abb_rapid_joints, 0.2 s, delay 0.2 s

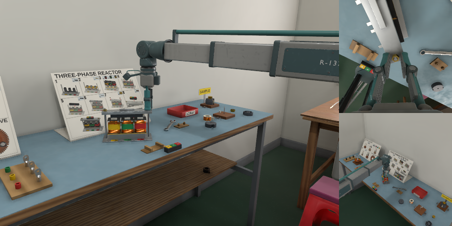R joints -10 92 172 172 0 -92 151, 842 139 140, 0 0 -100, 62 -78 0, 20. Torso joints 655. Base. Camera 43 772 384, 70 -66 -26, -68 -73 1
MoveAbsJ [-10.0,91.6,172.2,172.2,-0.1,-91.5,151.4], vmax, fine, tool0;
g_MoveTo 20.2;
Set_torso [655.0];
Set_base [0.0,0.0,0.0];

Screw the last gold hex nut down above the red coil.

MoveAbsJ [-9.9,91.6,172.1,172.1,0.0,-91.4,93.3], vmax, fine, tool0;
Set_base [-0.2,0.0,0.0];
